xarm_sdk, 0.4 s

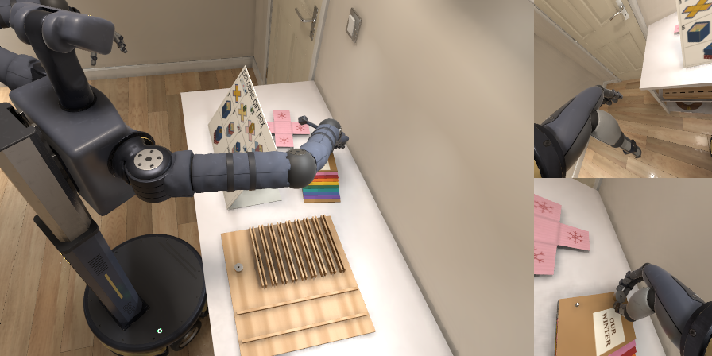R 694 -343 57, 0 0 -100, 99 16 0, 18, tips 15 29 124, 24 63 125, 7 62 125, -10 43 56, -22 42 51. L 317 374 282, 0 0 -100, -100 0 0, 96, tips 15 12 123, 21 -106 124, 4 -106 125, -13 -107 122, -28 -104 102. Base. Camera -168 -729 1002, 50 38 -78, 66 -75 6
right.set_servo_cartesian([694.0, -342.7, 57.2, 180.0, 0.1, 99.1])
right.set_gripper_position(160)
right.move_thumb(15.2, 29.4, 124.1)
right.move_index(23.7, 62.9, 125.2)
right.move_middle(6.5, 61.9, 125.2)
right.move_ring(-10.0, 43.1, 55.8)
right.move_little(-22.0, 42.2, 50.9)
left.set_servo_cartesian([316.8, 374.0, 282.2, 180.0, 0.0, -90.0])
left.set_gripper_position(850)
left.move_thumb(15.0, 12.0, 123.1)
left.move_index(21.1, -105.6, 124.2)
left.move_middle(4.0, -106.2, 125.3)
left.move_ring(-12.6, -106.9, 121.5)
left.move_little(-28.1, -104.4, 102.2)
base.move(0.0, 0.0, 0.0)

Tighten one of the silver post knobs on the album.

right.set_servo_cartesian([694.0, -342.5, 55.8, 179.9, 0.1, 92.0])
right.set_gripper_position(29)
right.move_thumb(16.9, 42.1, 120.8)
right.move_index(23.0, 58.3, 123.5)
right.move_middle(6.1, 54.2, 122.3)
right.move_ring(-10.1, 43.3, 55.6)
right.move_little(-21.7, 42.2, 51.0)
left.set_servo_cartesian([316.9, 374.0, 282.2, 180.0, 0.0, -90.0])
base.move(0.1, -0.2, 0.0)
